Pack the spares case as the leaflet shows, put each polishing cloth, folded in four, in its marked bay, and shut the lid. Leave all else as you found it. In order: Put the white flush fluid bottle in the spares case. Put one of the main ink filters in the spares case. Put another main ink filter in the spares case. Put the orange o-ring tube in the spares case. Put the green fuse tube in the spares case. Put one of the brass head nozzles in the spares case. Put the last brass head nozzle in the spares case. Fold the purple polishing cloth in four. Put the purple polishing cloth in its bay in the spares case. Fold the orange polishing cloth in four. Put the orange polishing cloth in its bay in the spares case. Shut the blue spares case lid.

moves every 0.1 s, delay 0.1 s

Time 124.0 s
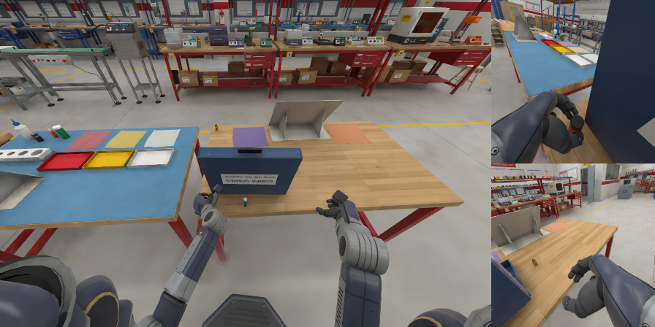C545 R569625322472575560590500543034t515523624i524572625m506572625r490540566l479539559e542632217 L461662355519570568596499474030t515475624i524430625m506430625r490460566l478461560e449636240 E505545

Lt500496500i500504500m500504500
Lt500501500i499500500m500505500
Li500501500m501500500
Lt500492498i500504499m500502499r500500499l500500499
Lt501483496i499507498m500505498r500500497l501500497
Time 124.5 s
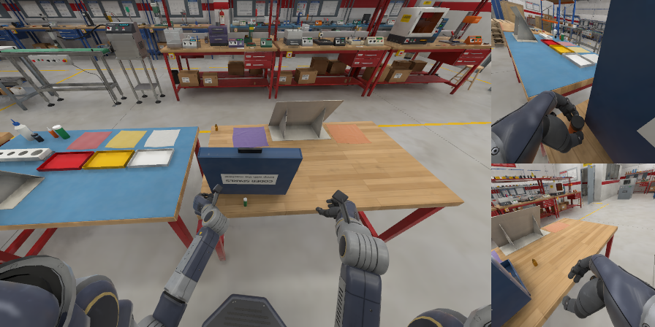C545 R569625322472575560590500543034t515523624i524572625m506572625r490540566l479539559e542632217 L461662355519570568596499474026t515475624i524433625m507434625r490460566l478461560e449636240 E505545

Lt501485496
L500499499i499508498m500507498r500500497l501499497
L500497498t501486497r500500497l501499497
L500496497t501486496i499509498m499507497r500500497
L500494495r500500497l500500498
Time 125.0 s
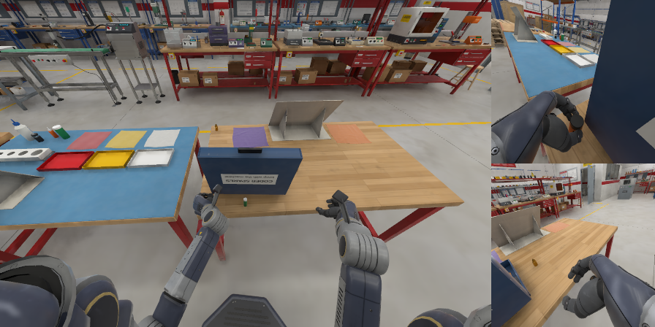C545 R569625322472575560590500543034t515523624i524572625m506572625r490540566l479539559e542632217 L461661355519570568596499474022t515472624i524434625m507434625r490460561l479460555e449636240 E505545

L500492494t502485496r500500497l500500498
L499491491t502484496l500500498
L498491489r500499498l500499498
L497490488t502484495i499509497m500507498
L497488487t502483495
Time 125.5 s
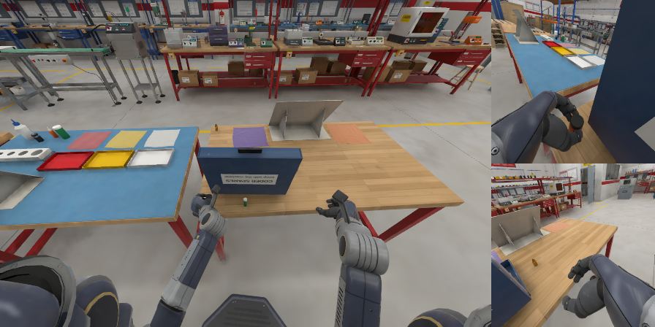C545 R569625322472575560590500543034t515523624i524572625m506572625r490540566l479539559e542632217 L460657350519570568596499473022t515471624i524434625m506434625r490459558l479460552e449635236 E505545

L497486486r499499499l500499499
L497484486i498510497
L495480486500505500500t502482494m500508497r499499499
L493476485500509500500r500498499
L492473485500511500500
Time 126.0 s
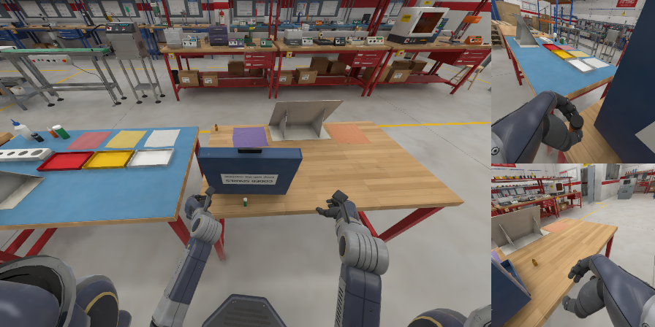C545 R569625322472575560590500543034t515523624i524572625m506572625r490540566l479539559e542632217 L458648343523571567595499469022t515471624i523434625m506434625r490458556l478458551e451634229 E505545

L491472485500511500500
L491472485501511500500
L491471485501511500500
L492472485500511500500
L492475486500510500500
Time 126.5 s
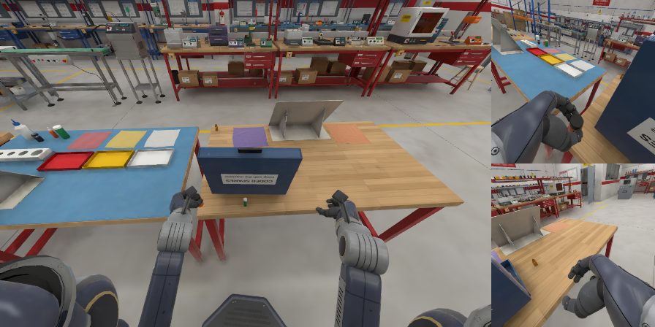C545 R569625322472575560590500543034t515523624i524572625m506572625r490540566l479539559e542632218 L454633335536570561586499450022t515471624i523434625m506434625r490457556l478458551e455631219 E505545

L495484491500507501500
hold
L500499499500500500500
hold
B500502499
B500509499
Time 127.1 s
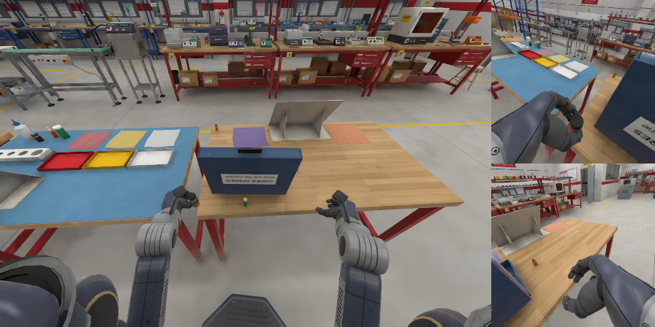C545 R569625322472575560590500543034t515523624i524572625m506572625r490540566l479539559e542632217 L452627332541571558582500443022t515471624i523434625m506434625r490457556l478458551e455630218 E505545

B500523499
B500538499
B500548499
L494501500 B500551499
B500549499
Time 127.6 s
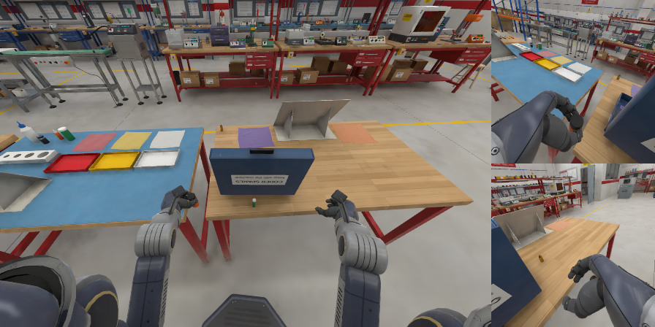C545 R568625322472575560590500543034t515523624i524572625m506572625r490540566l479539559e541632218 L451627332540571558582500443022t515471624i523434625m506434625r490457556l478458551e454630218 E505545

B500541499
B500528500
B500512500
hold
hold
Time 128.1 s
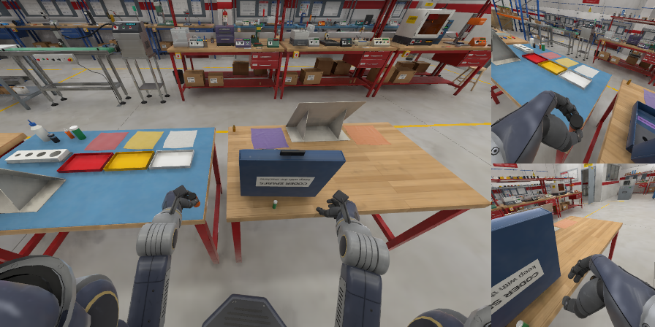C545 R570624322472575560591499543034t515523624i524572625m506572625r490540566l479539559e545632217 L454628332541571558582499443022t515471624i523434625m506434625r490457556l478458551e458630218 E505545

hold
hold
hold
L498500499
hold
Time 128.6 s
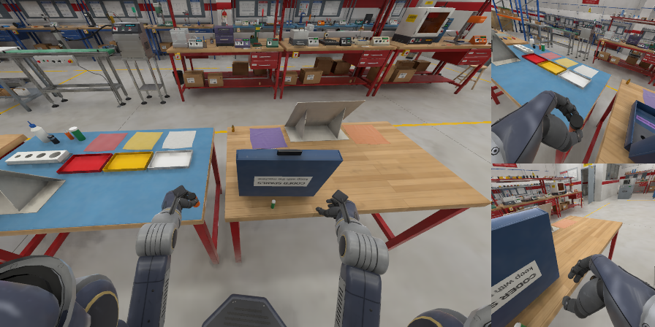C545 R569625322472575560590500543034t515523624i524572625m506572625r490540566l479539559e542632218 L453627332541571558582499443022t515471624i523434625m506434625r490457556l478458551e456630218 E505545

hold
R488510503501505500500t500498500i500501500m500502500
R473520507502510501500
R466523509503511501500i500501500
R466521509503511500500
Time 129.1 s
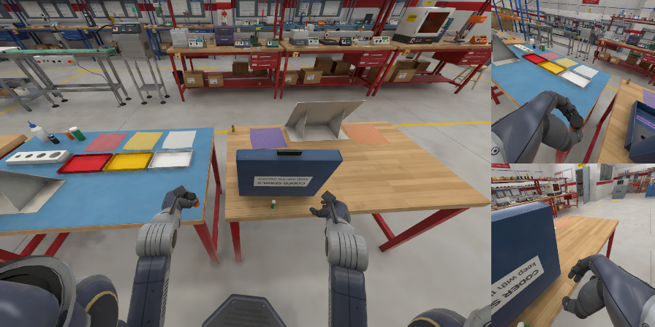C545 R564629324476574563593500536037t515521624i524572625m506573625r490540566l479539559e541631214 L452627332540571558582500443022t515471624i523434625m506435625r490457556l478458551e455630218 E505545

R466520509503511501500
R468519509503511501500
R468520509503511501500
R468520508503510501500
R472519507503510501500
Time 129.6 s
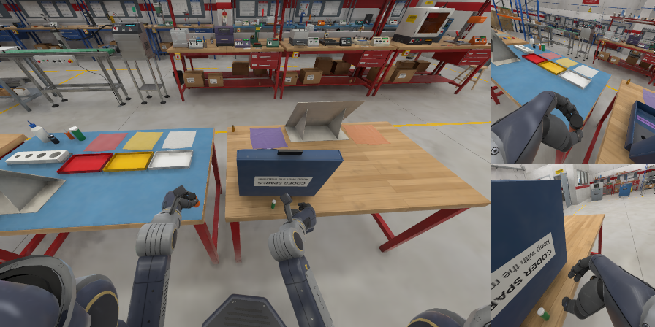C545 R546641330489570571599499516038t515521624i524573625m506573625r490540566l479539559e549634220 L453627332541571558582500443022t515471624i523434625m506435625r490457556l478458551e455630218 E505545

R478518506502510501500
R485516508501507501500
R489514511
R493513512
R497512511
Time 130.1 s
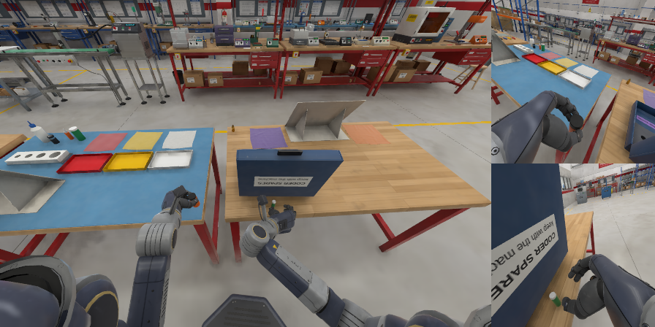C545 R535650335500567574600499501038t515521624i524573625m506573625r490540566l479539559e565634248 L452627332541571558582499443022t515471624i523434625m506435625r490457556l478458551e455630218 E505545

R499512512
R500512513
R500512513
R500512513
R500508508
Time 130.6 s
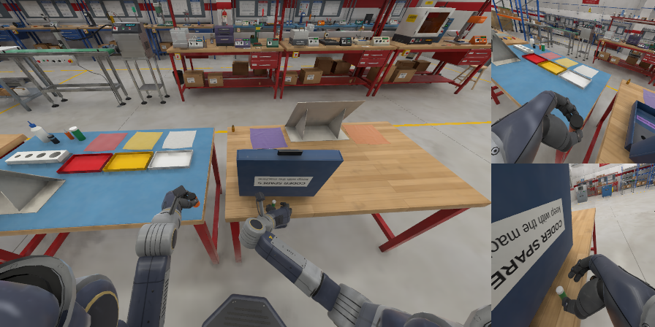C545 R534657342499567574600500502038t515521624i524573625m506573625r490540566l479539559e566633256 L453627332541571558582499443022t515471624i523434625m506435625r490457556l478458551e455630218 E505545

R500503502
hold
hold
R499502502
R499505506
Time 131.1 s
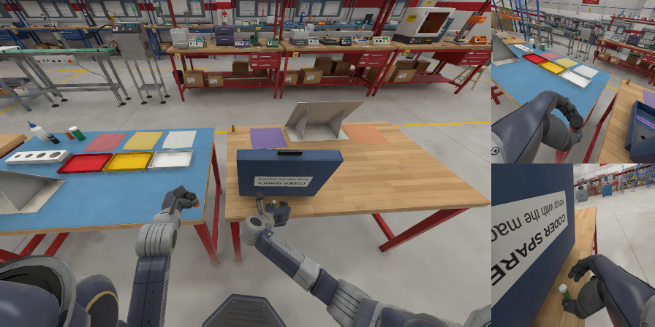C545 R534660344499567574600500502038t515521624i524573625m506573625r490540566l479539559e566632257 L453627332541571558582500443022t515471624i523434625m506435625r490457556l478458551e456630218 E505545

R498506507
R498506506
R499505505
R500504503
hold
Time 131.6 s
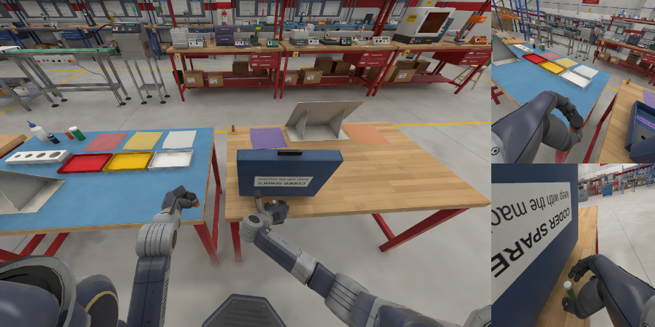C545 R533663348499567574600500502038t515521624i524573625m506573625r490540566l479539559e566631261 L453627332541571558582499443022t515471624i523434625m506435625r490457556l478458551e456630218 E505545

hold
Rt500503500i500497500m500497500
Ri500499500m500499500
Rt501509499i500496499m500497499r500500498l500500498
Rt500501500i500499500m500500501r499500500l500499500
Rt500505499i500497500m500497500r500500499l500500499
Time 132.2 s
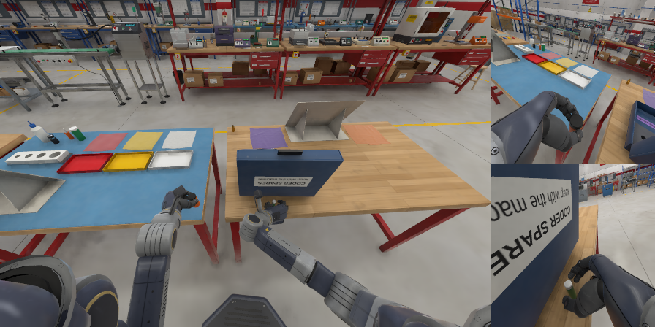C545 R533664349499567574600500502032t515525624i524571625m506572625r490540565l479539559e566631261 L453627332541571558582499443022t515471624i523434625m506435625r490457556l478458551e456630218 E505545

Rt499497501i500500501m500498501r500500501l500500501
Rt500502500i500499500m500498500
Rt500500501i500498500m500497500r500500501
Rt500503499 Lt501482495
Rt501509498i499494499m500495498r500501498l500500498
Rt500503500i500496500m500495500r500500501l501500500
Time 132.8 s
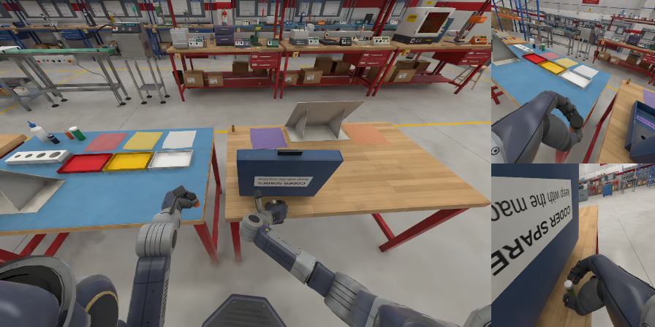C545 R533664348499567574600500502025t515527624i524567625m506567625r490540566l479539559e566631261 L453627332541571558582499443022t515471624i523434625m506434625r490457556l478458551e456630218 E505545

Ri500496500r500500501l500500501
Rt499500501i501497500m500497501
Ri500496500m500496500
Rt500503500i500496500m500495500
Rt500504500i500496500m500495500
